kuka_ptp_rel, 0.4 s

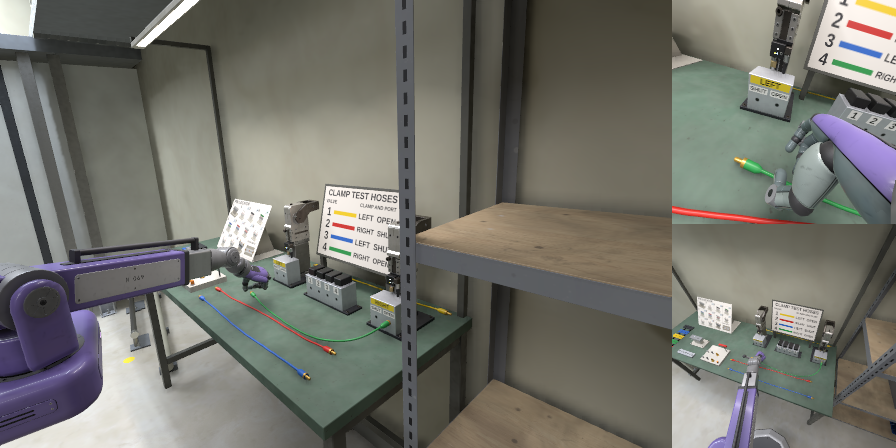R joints -30 79 69 -5 -36 43, 635 359 49, 3 40 -92, 100 -4 1, 11, tips 17 26 104, 17 69 105, 6 36 87, -9 31 78, -18 32 70. Torso joints 683. Base. Camera 223 -861 586, 53 82 -24, 83 -55 -6

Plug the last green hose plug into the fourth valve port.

PTP_REL {A1 -0.40, A2 0.07, A3 3.9, A4 0.82, A5 -0.88, A6 -1.92}
GRIP(11.0)
